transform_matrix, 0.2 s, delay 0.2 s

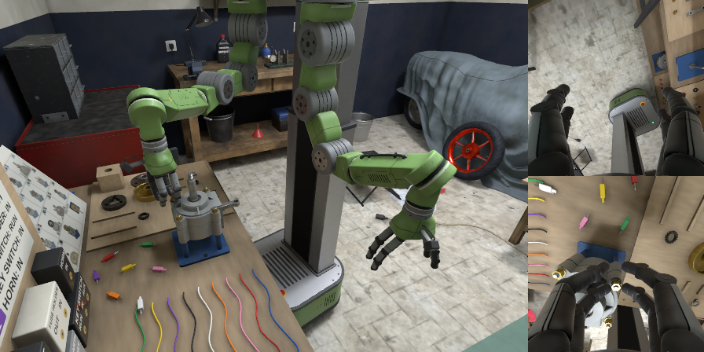R 544 112 162, -1 0 -100, 7 -100 0, 16, tips 19 -16 147, 18 16 146, -18 16 146, -18 -16 146. L 114 573 70, 0 0 -100, 85 -53 0, 126, tips 18 74 147, 18 -74 147, -18 -74 147, -18 74 147. Base. Camera 693 832 645, -47 -71 -52, -83 55 -1
right matrix: 0.997 0.074 -0.008 0.544 0.074 -0.997 0.000 0.112 -0.009 0.000 -1.000 0.162; gripper: 0.016; thumb: 0.019 -0.016 0.147; index: 0.018 0.016 0.146; middle: -0.018 0.016 0.146; ring: -0.018 -0.016 0.146
left matrix: 0.525 0.851 0.002 0.114 0.851 -0.525 0.003 0.573 0.004 0.000 -1.000 0.070; gripper: 0.126; thumb: 0.018 0.074 0.147; index: 0.018 -0.074 0.147; middle: -0.018 -0.074 0.147; ring: -0.018 0.074 0.147
base: 0.000 0.000 0.000

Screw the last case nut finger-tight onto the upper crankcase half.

right matrix: 0.911 0.413 -0.002 0.543 0.413 -0.911 0.003 0.118 0.000 -0.003 -1.000 0.162; index: 0.018 0.016 0.147; ring: -0.018 -0.015 0.146
left matrix: 0.525 0.851 0.002 0.114 0.851 -0.525 0.002 0.573 0.003 0.001 -1.000 0.070
